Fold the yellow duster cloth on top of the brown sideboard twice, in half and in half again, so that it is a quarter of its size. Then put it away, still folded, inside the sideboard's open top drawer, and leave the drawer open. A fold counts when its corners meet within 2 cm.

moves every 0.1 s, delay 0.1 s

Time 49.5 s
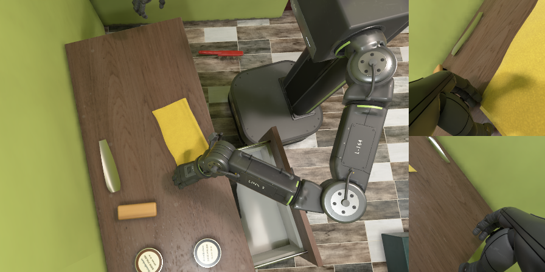C577 R462696390500600500416500446045t513510604i518568605m503568605r490569602l477570592e513635470 L491726266506599486599496516035t513484604i518438605m503437605r490436602l476435592e581670247

hold
L501500500
hold
L501499500i500499500
L501494500
L501488500500501500500
L503478501502506502500
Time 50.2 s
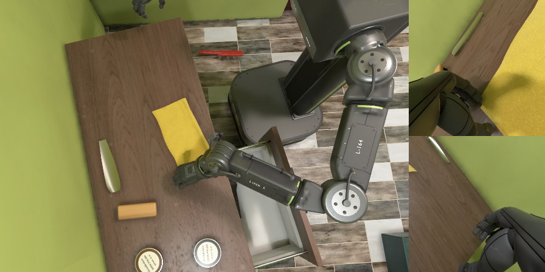C577 R462696390500600500416500446045t513510604i518568605m503568605r490569602l477570592e513635470 L491725265506599486599496515035t513484604i518437605m503437605r490436602l476435592e582669247

L505472501505511503500t500503500i500497500m500497500r500498500l500497500
L508471502507516503500
L510473504508519502500t500502500i500498500
L511478505508521501500
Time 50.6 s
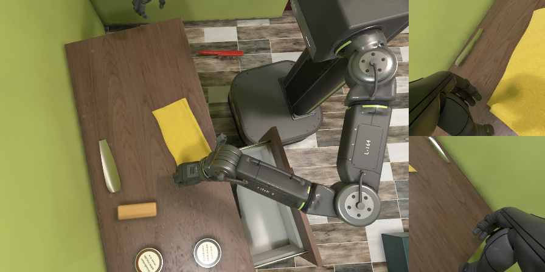C577 R463696390500600500416500446045t513510604i518568605m503568605r490569602l477570592e513635470 L493716266502600491600498501040t513487604i518435605m503434605r490435602l476433592e586666246

L510483504508520501500
L507489503506514500500
hold
L502498501501502500500
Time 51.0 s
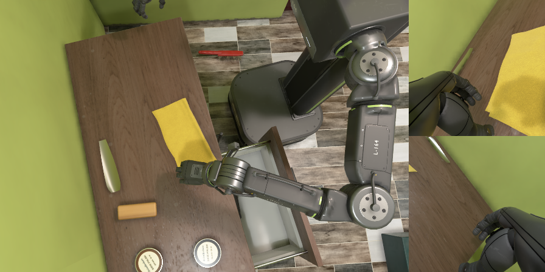C577 R463696390500600500416500446045t513510604i518568605m503568605r490569602l477570592e513635470 L496711268500600499598500480040t513487604i518434605m503434605r490434602l476432592e591663245

hold
hold
L496500500498494499500
L490502499497488497500
L486505499496485496500
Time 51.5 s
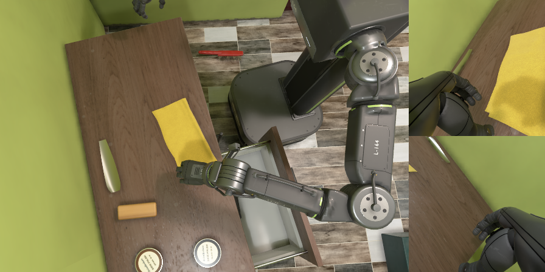C577 R463696390500600500416500446045t513510604i518568605m503568605r490569602l477570592e513635470 L495711268501600498599499483040t513487604i518434605m503434605r490434602l476432592e589663245

L485507500495484495500
L486511500494484495500
L487515500494484495500
L489520500495486496500
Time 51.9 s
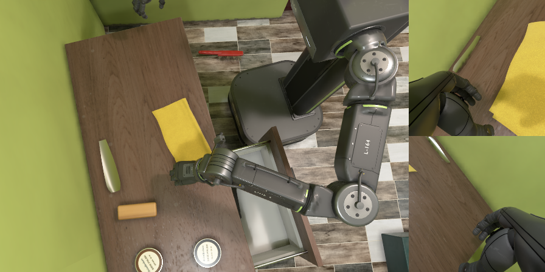C577 R462696390500600500416500446045t513510604i518568605m503568605r490569602l477570592e513635470 L490714267508599494600492503040t513487604i518434605m503434605r490434602l476432592e580666247

L492524500495489496500
L495524500495493497500e484507506
L498520500495496498500
L499512501
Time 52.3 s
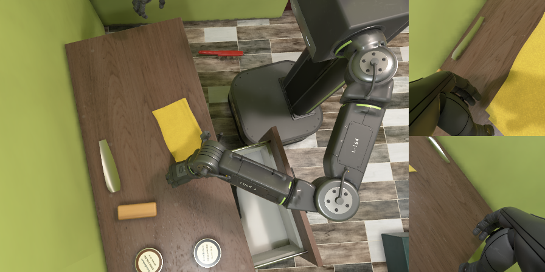C577 R462696390500600500416500446045t513510604i518568605m503568605r490569602l477570592e513635470 L487721267514599490598488515040t513487604i518434605m503434605r490434602l476432592e575668249

L501506501
hold
hold
hold
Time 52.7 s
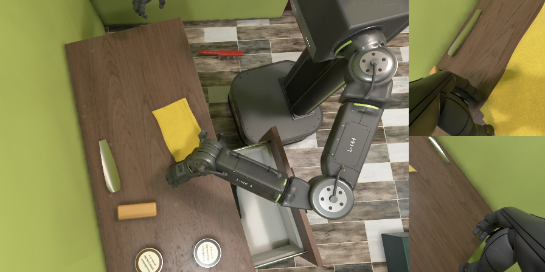C577 R462696390500600500416500446045t513510604i518568605m503568605r490569602l477570592e513635470 L487725267515598487598488517040t513487604i518434605m503434605r490434602l476432592e574669249

hold
L500501500
L501503500
L501503500
L502502500
L504502500
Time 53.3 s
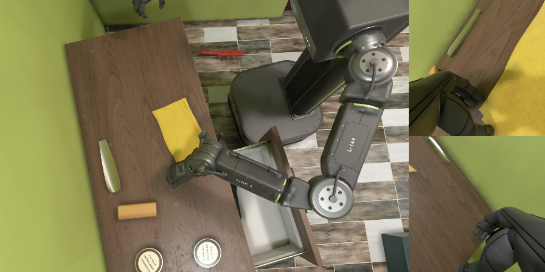C577 R462696390500600500416500446045t513510604i518568605m503568605r490569602l477570592e513635470 L487726267514598487598488517040t513487604i518435605m503434605r490434602l476432592e574669249

L506501500
L507501500
L508500500
L508500500i500502500
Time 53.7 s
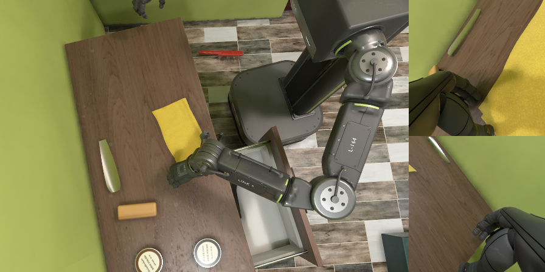C577 R462696390500600500416500446045t513510604i518568605m503568605r490569602l477570592e513635470 L488726267514598487598488517041t513487604i518433605m503434605r490434602l476432592e576669249

L508500500
L506500500i500502500
hold
hold
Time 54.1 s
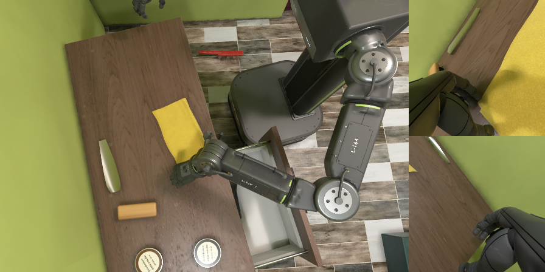C577 R463696390500600500416500446045t513510604i518568605m503568605r490569602l477570592e513635470 L490726266514598487598488517040t513487604i518434605m503434605r490434602l476432592e577669248

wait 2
L503500500
L505501500
L507500500
L507500500
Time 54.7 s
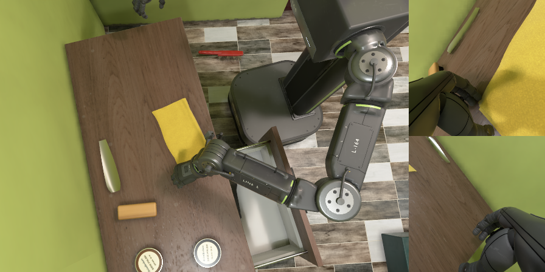C577 R462696390500600500416500446045t513510604i518568605m503568605r490569602l477570592e513635470 L492726266514598487598488517040t513487604i518434605m503434605r490434602l476432592e578669248

L506500500
hold
hold
hold
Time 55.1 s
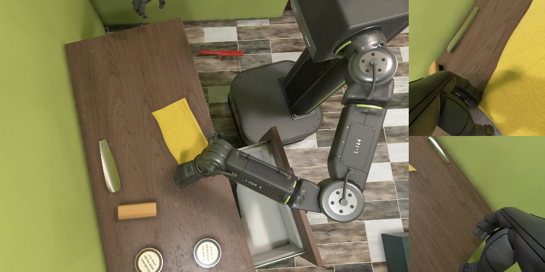C577 R462696390500600500416500446045t513510604i518568605m503568605r490569602l477570592e513635470 L493726266514598487598488517040t513487604i518434605m503434605r490434602l476432592e579669248

L498500500
L495498500
L494495501
L496489501500501501500
L500480501502505503500i500499500
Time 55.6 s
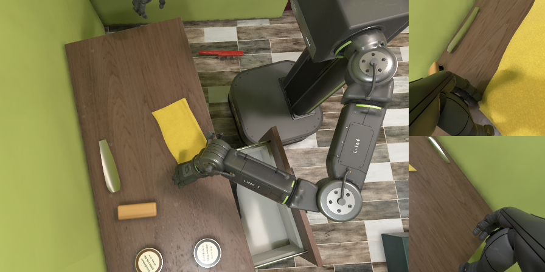C577 R462696390500600500416500446045t513510604i518568605m503568605r490569602l477570592e513635470 L491725266515598487598488517040t513487604i518436605m503434605r490434602l476432592e578669248

L505473501505511505500t500503500i500496500m500498500r500497500l500498500
L509471503507516507500
L512474504508519507500t500502500
L513479505508520506500
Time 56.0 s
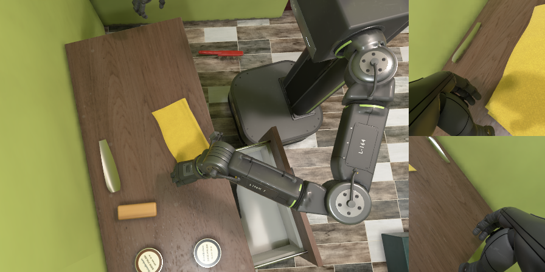C577 R463696390500600500416500446045t513510604i518568605m503568605r490569602l477570592e513635470 L492716267507599492600493503044t513489604i518432605m503432605r490432602l476430592e585665246

L513484505508520505500
L509490504506514504500
hold
L502498502
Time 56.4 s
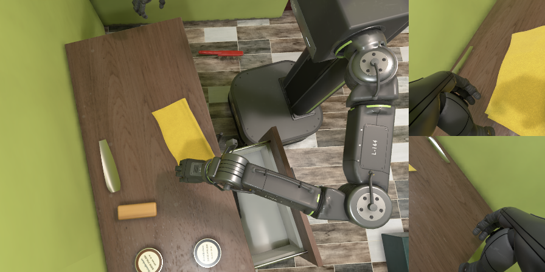C577 R463696390500600500416500446045t513510604i518568605m503568605r490569602l477570592e513635470 L496711269500600499598500481045t513489604i518432605m503432605r490432602l476430592e591663245

hold
hold
L500500506501507500500
L498500513501514500500
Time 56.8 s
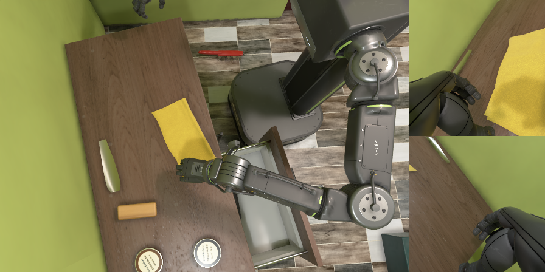C577 R462696390500600500416500446045t513510604i518568605m503568605r490569602l477570592e513635470 L496711269500600500598500480045t513489604i518432605m503432605r490432602l476430592e591663245

L496500517501518500500
L496500519500519500500
L496500519500520500500
L496501519500520500500
